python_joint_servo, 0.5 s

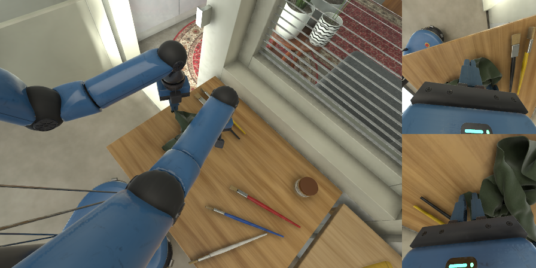R joints -21 33 48 0 -81 -39, 579 -25 13, 0 0 -100, -86 50 0, 16. L joints -11 16 85 0 -101 -104, 525 130 72, 0 0 -100, 91 -42 0, 2. Torso joints 724. Base. Camera 293 -200 679, 35 27 -90, 76 -65 9
right.servo_j([-0.363, 0.569, 0.845, 0.004, -1.414, -0.680])
right.gripper.move(0.016)
left.servo_j([-0.192, 0.279, 1.488, -0.004, -1.771, -1.817])
left.gripper.move(0.002)
torso.move(0.724)
base.move(0.000, 0.000, 0.000)

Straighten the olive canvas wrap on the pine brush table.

right.servo_j([-0.364, 0.570, 0.837, 0.004, -1.406, -0.679])
right.gripper.move(0.006)
left.servo_j([-0.192, 0.281, 1.486, -0.003, -1.771, -1.818])
